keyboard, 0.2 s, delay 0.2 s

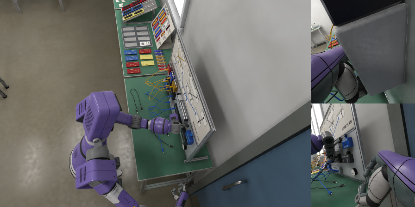R 266 1455 236, -26 50 82, 72 -47 51, 12, tips 18 28 106, 18 66 108, 6 43 74, -10 40 66. L 284 1428 716, 25 95 17, 23 11 -97, 0, tips 14 -37 105, 19 -57 107, 6 -45 63, -10 -43 56. Base. Camera 1576, 7 85 52, 100 -8 0

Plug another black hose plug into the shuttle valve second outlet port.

L> a4 f1 s1
